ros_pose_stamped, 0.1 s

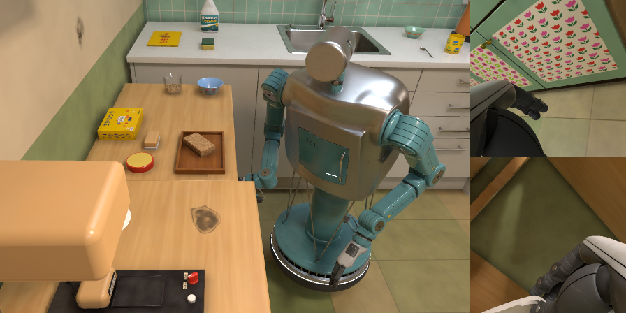R 368 -320 523, 31 -42 -85, 50 -69 53, 3, tips 13 34 125, 25 51 126, 6 52 125. L 290 220 448, 0 0 -100, -100 0 0, 96, tips 15 12 123, 21 -106 124, 4 -106 125. Camera 1169 469 1519, -61 -54 -58, -68 73 3
right_pose: {position: {x: 0.3685, y: -0.3198, z: 0.5231}, orientation: {x: 0.914, y: 0.299, z: 0.085, w: 0.260}}
right_gripper: {position: 0.0025}
right_thumb: {thumb_x: 0.0130, thumb_y: 0.0339, thumb_z: 0.1252}
right_index: {index_x: 0.0248, index_y: 0.0510, index_z: 0.1260}
right_middle: {middle_x: 0.0064, middle_y: 0.0518, middle_z: 0.1254}
left_pose: {position: {x: 0.2901, y: 0.2201, z: 0.4482}, orientation: {x: 0.707, y: -0.707, z: -0.001, w: 0.000}}
left_gripper: {position: 0.0960}
left_thumb: {thumb_x: 0.0152, thumb_y: 0.0119, thumb_z: 0.1231}
left_index: {index_x: 0.0212, index_y: -0.1056, index_z: 0.1243}
left_middle: {middle_x: 0.0041, middle_y: -0.1062, middle_z: 0.1253}

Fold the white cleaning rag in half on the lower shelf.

right_pose: {position: {x: 0.3552, y: -0.3271, z: 0.5591}, orientation: {x: 0.910, y: 0.301, z: 0.089, w: 0.271}}
right_gripper: {position: 0.0000}
right_thumb: {thumb_x: 0.0160, thumb_y: 0.0497, thumb_z: 0.1204}
right_index: {index_x: 0.0224, index_y: 0.0434, index_z: 0.1228}
right_middle: {middle_x: 0.0057, middle_y: 0.0462, middle_z: 0.1225}
